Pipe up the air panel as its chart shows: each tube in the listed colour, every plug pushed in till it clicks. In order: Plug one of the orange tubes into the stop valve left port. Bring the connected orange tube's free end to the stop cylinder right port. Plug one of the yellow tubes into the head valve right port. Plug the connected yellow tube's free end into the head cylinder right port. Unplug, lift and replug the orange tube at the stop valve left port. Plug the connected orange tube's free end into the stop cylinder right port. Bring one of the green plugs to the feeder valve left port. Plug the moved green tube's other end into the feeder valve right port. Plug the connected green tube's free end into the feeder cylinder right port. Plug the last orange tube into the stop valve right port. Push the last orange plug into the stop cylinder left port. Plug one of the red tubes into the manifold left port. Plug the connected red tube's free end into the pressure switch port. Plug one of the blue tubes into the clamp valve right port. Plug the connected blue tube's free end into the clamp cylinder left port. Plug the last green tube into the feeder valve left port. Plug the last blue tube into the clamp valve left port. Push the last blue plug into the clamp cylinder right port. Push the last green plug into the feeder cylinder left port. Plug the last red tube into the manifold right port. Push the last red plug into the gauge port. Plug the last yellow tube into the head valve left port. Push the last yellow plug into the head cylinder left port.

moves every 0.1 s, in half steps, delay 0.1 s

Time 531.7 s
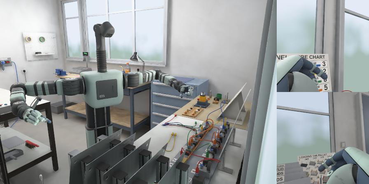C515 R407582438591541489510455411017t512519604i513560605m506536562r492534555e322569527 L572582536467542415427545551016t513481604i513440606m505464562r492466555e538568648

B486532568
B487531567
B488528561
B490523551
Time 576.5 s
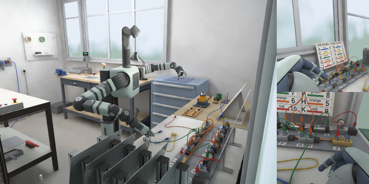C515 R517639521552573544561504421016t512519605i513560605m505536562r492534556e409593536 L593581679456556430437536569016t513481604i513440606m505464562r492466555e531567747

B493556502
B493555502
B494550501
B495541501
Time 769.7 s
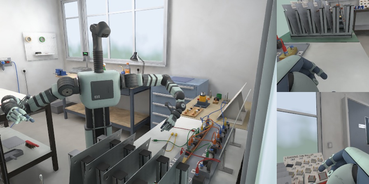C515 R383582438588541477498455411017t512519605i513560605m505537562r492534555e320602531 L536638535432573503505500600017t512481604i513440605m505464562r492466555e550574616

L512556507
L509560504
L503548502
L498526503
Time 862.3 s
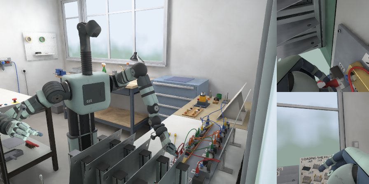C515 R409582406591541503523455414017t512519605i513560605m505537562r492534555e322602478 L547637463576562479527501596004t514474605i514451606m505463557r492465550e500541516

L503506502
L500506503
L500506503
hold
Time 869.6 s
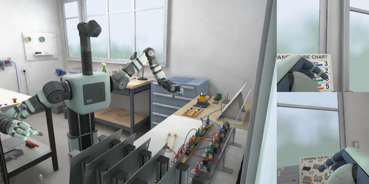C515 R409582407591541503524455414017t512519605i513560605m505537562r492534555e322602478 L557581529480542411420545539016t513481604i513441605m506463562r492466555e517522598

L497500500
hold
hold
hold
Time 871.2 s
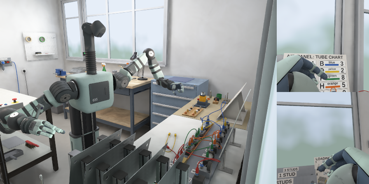C515 R433582414590541514534455417017t512519605i513560605m505537562r492534555e335602476 L564581554491541409416545529016t513481604i513441605m506463562r492466555e518525616

B494531555
B496524543
B498515526
B499507512
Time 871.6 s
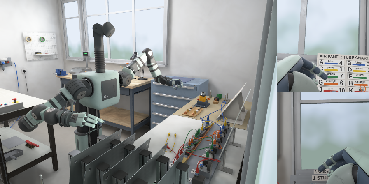C515 R462581431587542527546454424017t512519605i513560605m505537562r492534555e357602475 L571581588504541409412545516016t513481604i513441605m506463562r492466555e515525643

B501508515
B502516531
B503526547
B503532558
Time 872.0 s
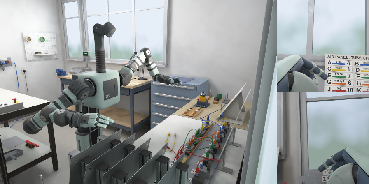C515 R478583437584541535552455428017t512519605i513560605m505537562r492534555e372602475 L572580604513542410411546508016t513481604i513441605m506463562r492466555e512525658

B504534561
B503532557
B503526546
B502516530
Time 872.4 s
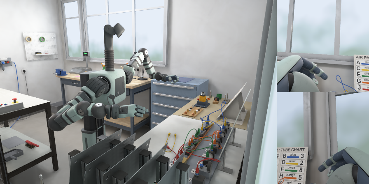C515 R508581460577542548563455437017t512519605i513560605m505537562r492534555e393602477 L575582640527541413411545494016t513481604i513441605m506463562r492466555e507525678

hold
hold
hold
hold
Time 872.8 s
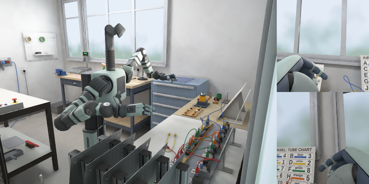C515 R512582463576541550565455439017t512519605i513560605m505537562r492534555e401602479 L573581645530541414411546491016t513481604i513441605m506463562r492466555e504524685

hold
hold
hold
hold
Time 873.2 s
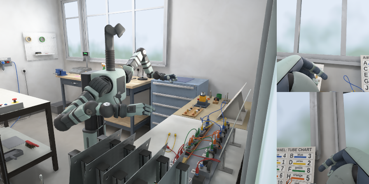C515 R512582464576541550565455439017t512519605i513560605m505537562r492534555e401602479 L573581646530541414411545491016t513481604i513441605m506463562r492466555e504525685

hold
hold
R509514512498494506500
R521530526495488514500
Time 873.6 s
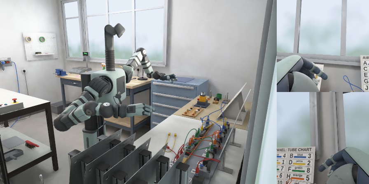C515 R513583465574543551567455440017t512519605i513560605m505537562r492534555e401601478 L573581645530541414411545491016t513481604i513441605m506463562r492466555e504525685

R533544535490484520500
R540554540489480524500
R541560542489478524500
R542560544487476523500
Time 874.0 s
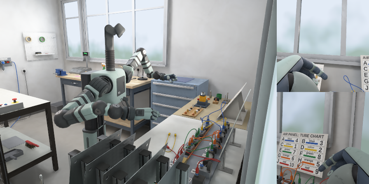C515 R520593472560556557580463452017t512519605i513560605m505537562r492534555e404595473 L573581645530541414411545491016t513481604i513441605m506463562r492466555e504525685

R543558546489476522500
R543558546489476522500
R543558546489474522500
R543560543490472520500e608358477
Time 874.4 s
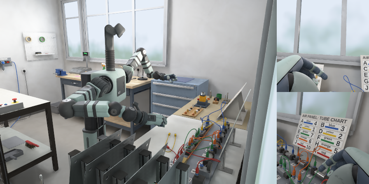C515 R530609483535571561593476474017t512519605i513560605m505537562r492534555e420569462 L573581645530541414411545491016t513481604i513441605m506463562r492466555e504525685

R543562543491470518500e626392493
R544564548492468517500
R544562548493468512500
R540564546493468512500
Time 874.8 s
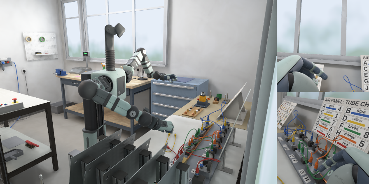C515 R538622491514577562599487495017t512519605i513560605m505537562r492534555e441554461 L574581645530541414411545491016t513481604i513441605m506463562r492466555e504524685

R535568540496468512500
R530572533497468510500
R523576525498468509500
R518574519500470507500
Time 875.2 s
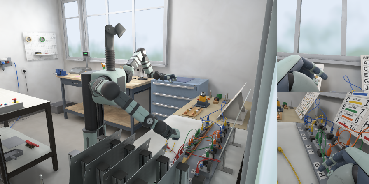C515 R545637499491579560598495520017t512519605i513560605m505537562r492534555e465557467 L573581646530541414411545491016t513481604i513441605m506463562r492466555e504524685

R510562513500474507500
R502546507499482504500
R499524502499490502500
hold
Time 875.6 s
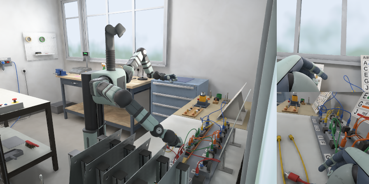C515 R547650501477579557593500538017t512519605i513560605m505537562r492534555e479569473 L574581646530541414411545491016t513481604i513441605m506463562r492466555e504524685

hold
hold
hold
hold
R500500497
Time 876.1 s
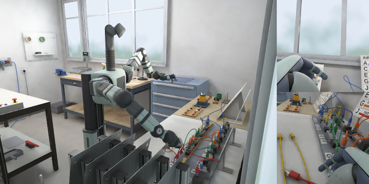C515 R547650501477579557593500538017t512519605i513560605m505537562r492534555e479569474 L573581646530541414411545491016t513481604i513441605m506463562r492466555e504524685

hold
hold
R498498499
hold
hold
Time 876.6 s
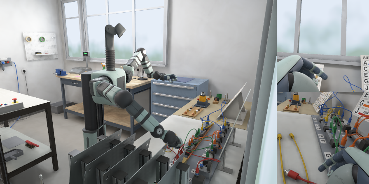C515 R547650501477579557593500538017t512519605i513560605m505537562r492534555e479570474 L573581646530541414411545491016t513481604i513441605m506463562r492466555e504524685

R489502517500502500500t500501500i500499500
R483506535t501509498i501492498
R481510541500502500500t500502500i500498500
R484516538t500505499i500496499
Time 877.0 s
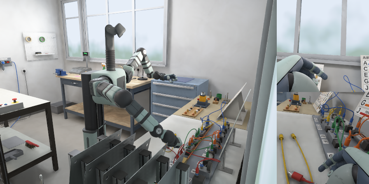C515 R545651504477579557593500537014t513521604i513558605m505537562r492534555e479568473 L573581645530541414411545491016t513481604i513441605m506463562r492466555e504524685

R486524532501502498500t501512497i501489497m500500498r500500498
R489530524t500501500i500498500m500500501r500499500
R493528515500502500500t500496501i500504501r500500501
R495520506500502500500m500500501r500500501
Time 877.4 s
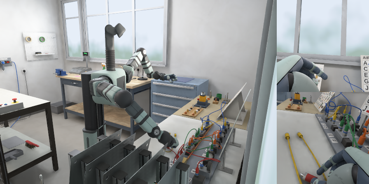C515 R543657512478579558593500535003t513528603i513551604m506537562r492534555e480571474 L573581646530541414411545491016t513481604i513441605m506463562r492466555e504524685

R497510500
hold
Rt499498500
Rt498498500
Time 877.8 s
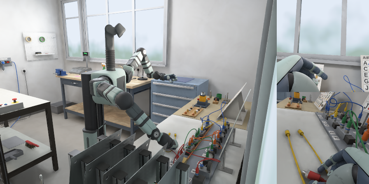C515 R543659512479579558594500535010t514524604i513556605m506537562r492534555e480572474 L573581646530541414411545491016t513481604i513441605m506463562r492466555e504524685

Rt498497500
Rt498500500
R497504500t499503500i500497500
R496508499
R496510499i500496500
Rt498504500
